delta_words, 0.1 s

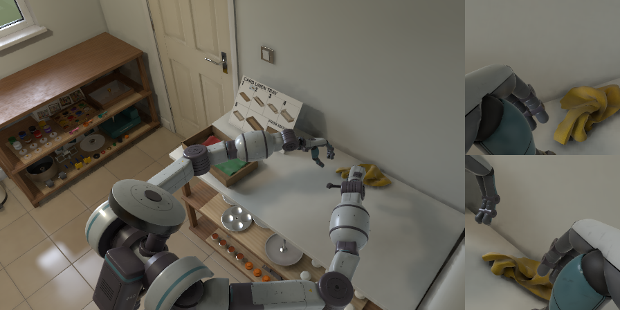R 486 1374 1159, 18 93 33, 44 -37 82, 50, tips 21 23 153, 30 93 155, 6 93 154. L 389 1397 1336, 44 87 -21, -74 22 -63, 42, tips 21 -27 153, 30 -89 154, 6 -89 155. Base. Camera 2293, -4 71 71, 100 6 0

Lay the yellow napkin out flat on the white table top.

R right 0 close 1i500499500m500500500 L right 24 down 13 away 5 tipnear 5 ccw 6 tipright 2 open 2t500500500i500499500m500499500 B500500500
